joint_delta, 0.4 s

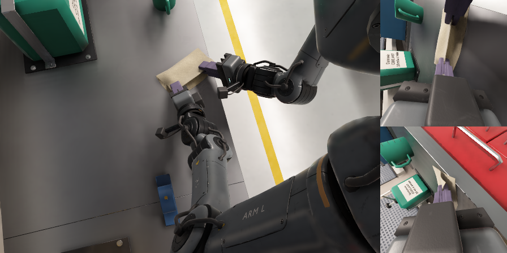R joints -28 -8 -43 60 69 7 136, 188 -126 24, 73 -42 -54, -36 43 -83, 2. L joints 29 20 -118 71 27 -1 -35, 267 -59 23, 31 -78 -54, -36 43 -83, 2. Torso joints 735. Base. Camera 228 302 875, -1 -28 -96, -100 -4 2

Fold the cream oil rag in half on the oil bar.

R492504500504501505504502 L494498499503504495494503 B500500500
